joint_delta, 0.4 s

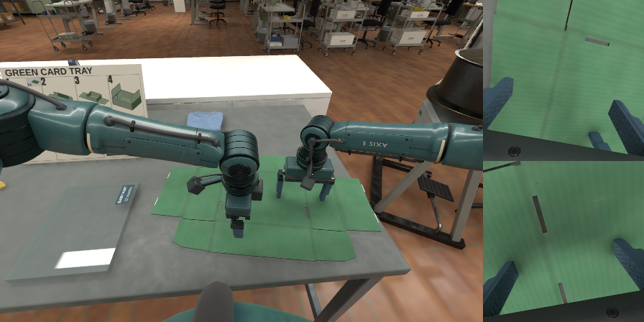R joints 85 43 -101 93 -95 75 -118, 487 -212 15, 1 0 -100, 18 98 0, 110. L joints 96 9 -107 100 81 -71 -6, 421 -37 63, 21 -3 -98, 96 -17 21, 110. Torso joints 369. Base. Head -6 41. Camera 112 -8 485, 75 -7 -66, -10 -100 0

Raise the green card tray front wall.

R493499496497498494495500 L445473507295619481288500 B500500500
